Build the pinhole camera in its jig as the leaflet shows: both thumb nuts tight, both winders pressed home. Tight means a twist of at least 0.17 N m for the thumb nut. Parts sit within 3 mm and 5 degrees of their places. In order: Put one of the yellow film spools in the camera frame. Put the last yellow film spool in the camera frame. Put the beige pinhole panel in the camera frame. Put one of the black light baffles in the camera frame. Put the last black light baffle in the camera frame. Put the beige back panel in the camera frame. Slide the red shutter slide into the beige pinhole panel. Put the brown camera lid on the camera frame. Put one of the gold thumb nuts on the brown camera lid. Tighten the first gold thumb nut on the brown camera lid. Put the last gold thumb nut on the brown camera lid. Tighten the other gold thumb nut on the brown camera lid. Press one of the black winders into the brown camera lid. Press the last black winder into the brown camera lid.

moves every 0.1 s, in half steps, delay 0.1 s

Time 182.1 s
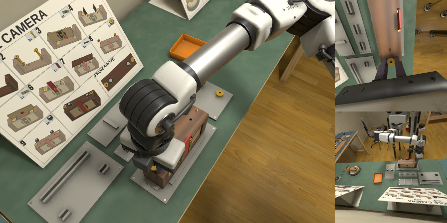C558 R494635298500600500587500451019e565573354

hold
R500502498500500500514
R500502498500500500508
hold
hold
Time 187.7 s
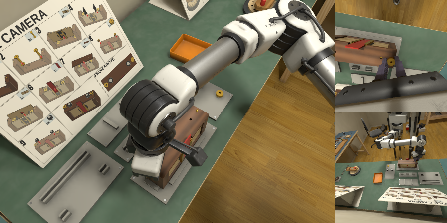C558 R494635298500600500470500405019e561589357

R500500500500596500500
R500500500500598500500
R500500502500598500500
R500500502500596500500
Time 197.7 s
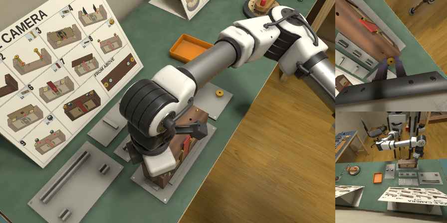C558 R494635298500600499537500407020e560594358

R500502500500564500500
R500500500500580500500
R500500500500588500500
R500500500500590500500
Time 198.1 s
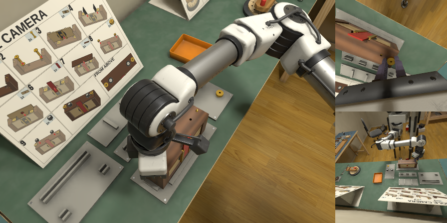C558 R494635298499600500497500400019e561591358

R500500500500590500500
R500500500500590498500
R502500500500588498500
R502500500500588500500
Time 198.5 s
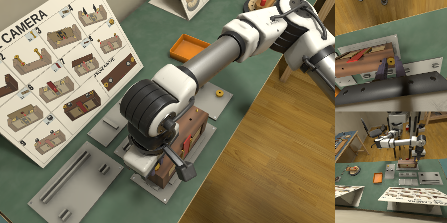C558 R493635298500600500432500427019e562586357

R502500500500590500500
R500500500500590500500
R500500500500590500500
R500500500500590500500
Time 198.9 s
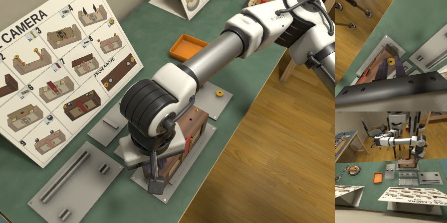C558 R494635299500600500402500482019e563581356

R500500500500590500500
R500500500500590500500
R500500500500590500500e503486494
R500500500500590500500e498504498
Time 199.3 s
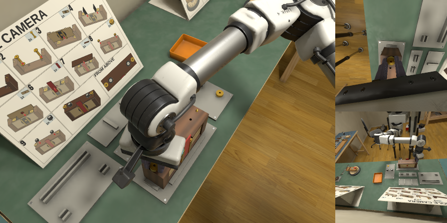C558 R494635299500600500407500538019e564577356

R500500500500588500500
R500500500500586500500
R500500500500570500500e501486494
R500500500500550498500e496506501
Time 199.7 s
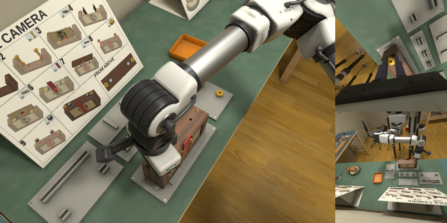C558 R494635299500600500448500585019e565576355

R500500500500532498500e494518503
R500500500500524500500e495516505
R500500500500516500500
R498500500500510500500
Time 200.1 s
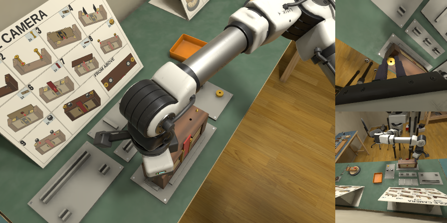C558 R494635299500600500475500597019e564578356

R500498500500506500500
hold
hold
hold
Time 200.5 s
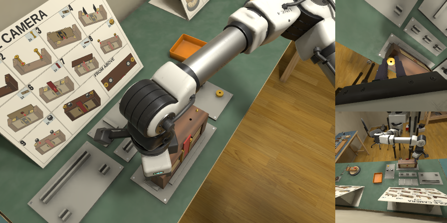C558 R494635299501600500479500598019e564577356

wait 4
R500498500500518500500
R500498500500540500500
R500498500500556500500e501490496
R500498500500564500500e496512501
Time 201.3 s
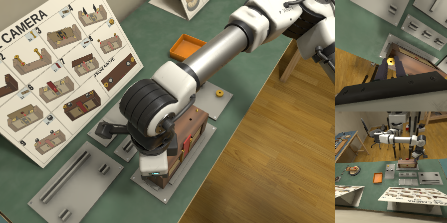C558 R494635299500600500503500600019e564576355

R500498500500566500500e496514503
R500498500500568500500
R500498498500568500500
R500500498500566500500e500496498
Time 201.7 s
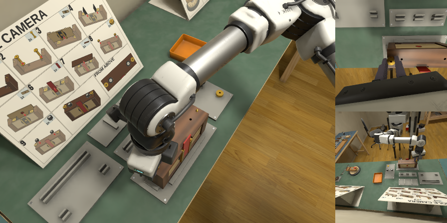C558 R494635299500600499544500590019e564577355

R500500500500556500500e496516503
R500498500500544500500
R500498500500532500500
R500498500500524500500
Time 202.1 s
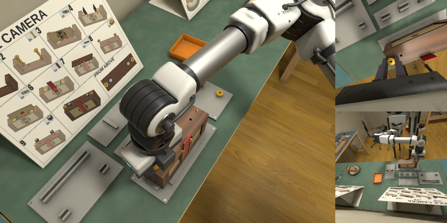C558 R494635299500600499573500568019e564578355

R500498500500516500500
R500498500500510500500
R500498500500506500500
hold
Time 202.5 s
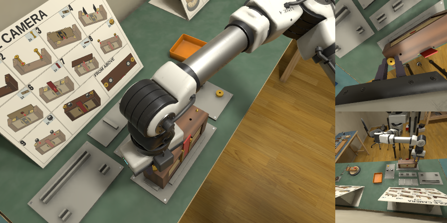C558 R494635298500600499580500560019e565576355

hold
R500498500500518500500e498500500
R500498500500540500500
R500498500500556500500e498504500
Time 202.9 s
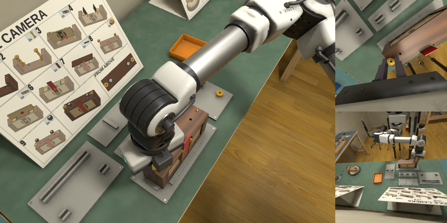C558 R494635298500600499585500552019e565576355

R500498500500564500500e496514503
R500498500500566500500
R500498500500566500500
R500498498500568500500
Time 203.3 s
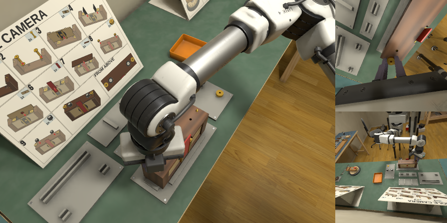C558 R494635298500600499600500509019e564577355

R500498498500566500500
R500498500500556500500e501486494
R500498500500544500500
R500498500500532500500
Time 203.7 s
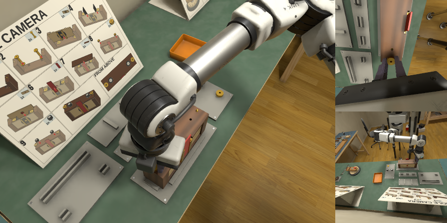C558 R494635298500600500593500463019e565572354

R500498500500524500500
R500498500500516500500
R500498500500510500500
R500498500500506500500
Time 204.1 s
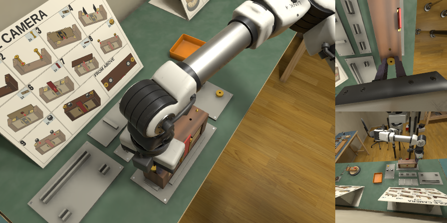C558 R494635298500600500588500452019e565571353

hold
hold
R500498500500510500500
R502498500500518500500
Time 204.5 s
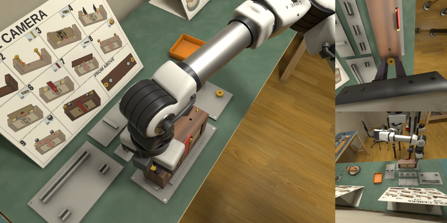C558 R494635298500600500587500450019e566571353

R502498500500514500500
hold
hold
hold
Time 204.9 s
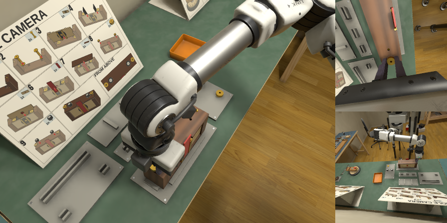C558 R494635298500600499582500443019e566570353

hold
hold
hold
hold
hold
hold
hold
hold
hold
R500502500
R500504500
R500506500
hold
R500508500
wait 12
R500504500500500500514
R500500500500500500508
hold
hold
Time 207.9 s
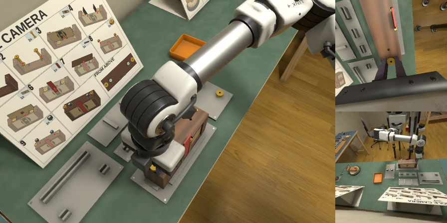C558 R494635298500600500582500443019e566570353

hold
hold
hold
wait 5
R498500500500478500500
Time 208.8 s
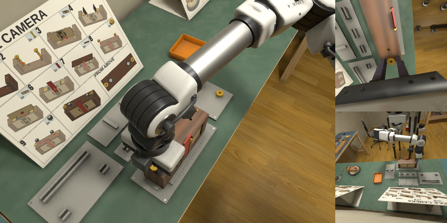C558 R494635298500600500582500443027e566570353

R498500500500452500500
R500500500500424500500
R502500500500404500500e491536511
R500500500500394500500
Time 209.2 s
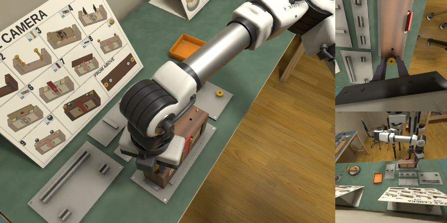C558 R494635298500600499598500479027e565572354

R500500500500390500500
R500500500502390500500
R500500500500390500500
R500502500500390500500
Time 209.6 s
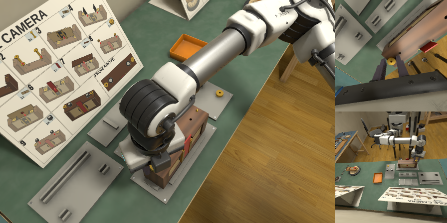C558 R494635298500600500584500554027e564580356

R500502502500392500500e493536505
R500500500500392500500
R500500500500390500500
R500500500500390500500
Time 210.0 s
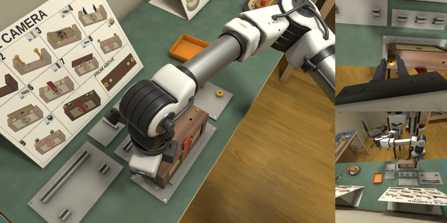C558 R494635299501600500521500598027e562586357

R502500500500390500500
R500500500500390500500
R500500500500390500500e498504500
R500500500500392500500e502492500
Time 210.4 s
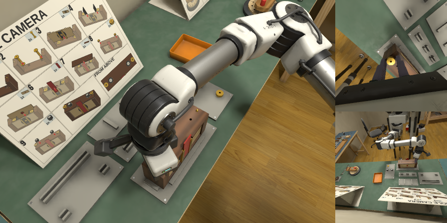C558 R494635299500600500446500584027e561591357

R500500500500392500500
R500500500500390500500
R500500500498390500500e500500502
R500500500500390500500e504486499
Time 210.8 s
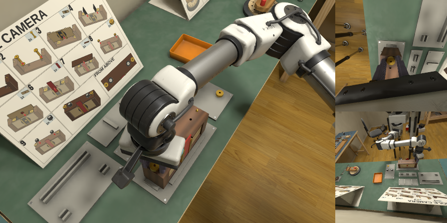C558 R494635299500600500401500511027e561591357

R500500500500390500500
R500502500500390500500
R500500500500394500500e500502500
R502500500500412500500e504482499
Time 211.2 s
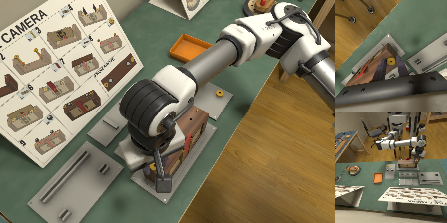C558 R494636298500600500421500438027e561592357

R500500500500436500500
R500500500500466500500
R500502500500488500500
hold
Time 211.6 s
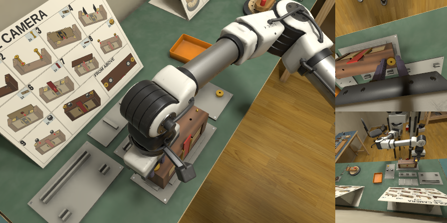C558 R494636298500600500443500418027e561590357

R500500500500500500493
hold
hold
R500500500500500500504
R500498500500500500504
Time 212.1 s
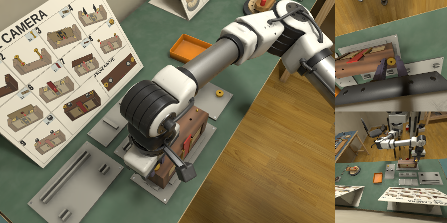C558 R494636298500600500443500418020e561590357

R500500500500500500504
hold
R500500500500500500504
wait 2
R500500500500516500500
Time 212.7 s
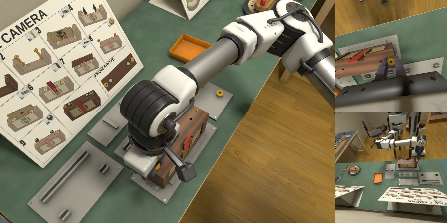C558 R494635298500600500443500418019e561590357

R500500500500534500500
R500500500500550500500
R500500500500560500500
R500500500500566500500
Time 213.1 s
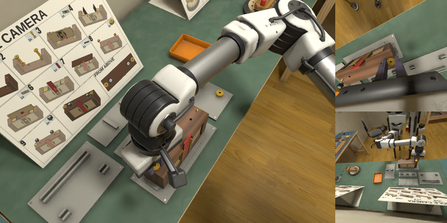C558 R494636298500600500424500435019e561589357

R498500500500566500500
R500500500500554500500
R500500500500538500500
R500500500500524500500
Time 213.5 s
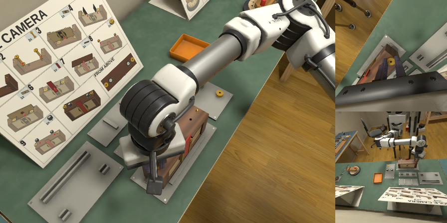C558 R494636299500600500403500475019e562585357

R500500500500516500500
R500500500500508500500
hold
hold
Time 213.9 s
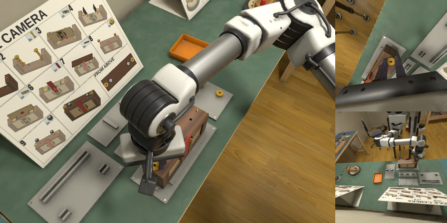C558 R494636299500600500402500482019e562585357

R500500500500516500500
R500500500500534500500
R498500500500550500500
R498500500500560500500
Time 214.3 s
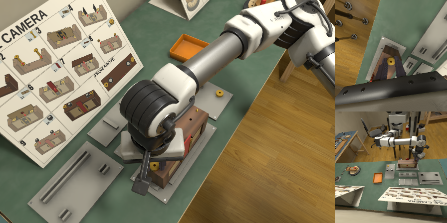C558 R494636299500600500400500497019e563584357

R498500500500566500500
R500500500500566500500
R500500500500552500500
R500500500500538500500
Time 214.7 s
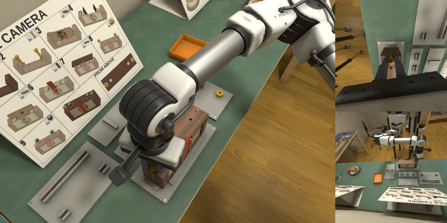C558 R493636299500600500409500542019e563580356

R500500500500524500500
R500500500500516500500
R500500500500508500500
R500500500500504500500
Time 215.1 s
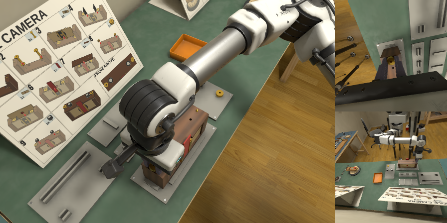C558 R494636299500600500417500556019e564578356

hold
hold
R500500500500514500500
R500500500500532500500
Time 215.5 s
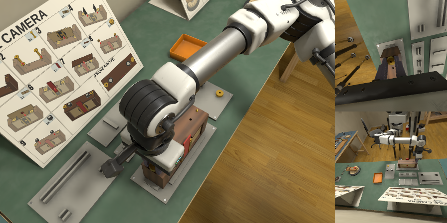C558 R494636299500600500418500558019e564578356

R500500500500550500500
R500500500500562500500
R500500500500566500500e500508502
R500500500500566500500
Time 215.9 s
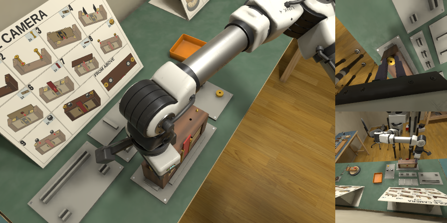C558 R494636299500600500445500584019e564576355

R500500500500552500500e500504502
R500500500500538500500
R500500500500524500500
R500498500500516500500
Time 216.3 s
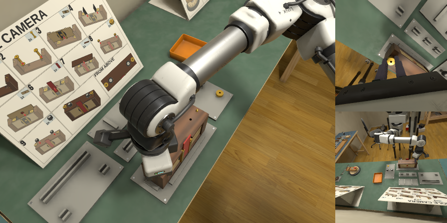C558 R494636299500600500477500597019e564577355

R500498500500508500500
hold
hold
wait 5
R502498500500516500500
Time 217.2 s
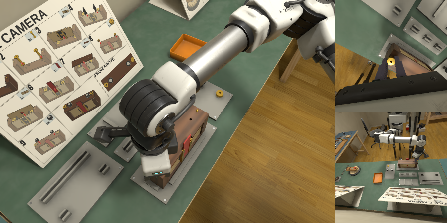C558 R494636299500600500482500598019e565576355

R502498500500534500500e498510502
R502498500500550500500e495520505
R500498500500560500500
R500498500500566500500
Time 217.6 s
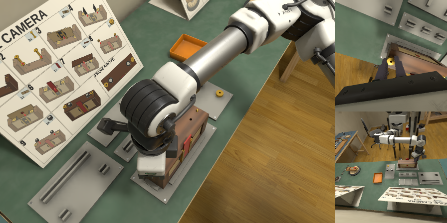C558 R494635299500600500508500600019e564578355

R500498498500566500500
R500498498500554500500e498502498
R500498500500538500500e495522505
R500498500500526500500
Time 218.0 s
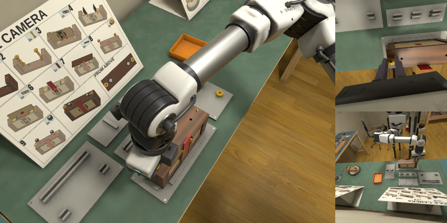C558 R494635299500600500548500588019e565576355

R500498500500518500500
hold
hold
hold
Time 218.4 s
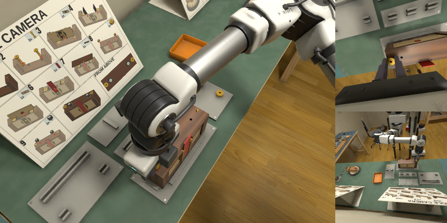C558 R494635299500600500557500582019e564578355

R500498498500516500500
R500498498500534500500
R500498498500550500500
R500498498500562500500e500492498
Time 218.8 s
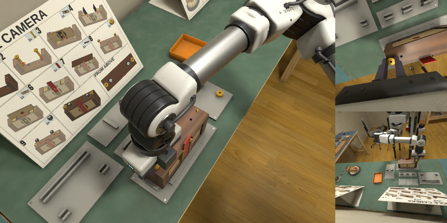C558 R494635299500600500569500573019e564576355

R500498498500568500500e497516504
R500498500500566500500
R500498500500552500500
R500498500500538500500e500494500
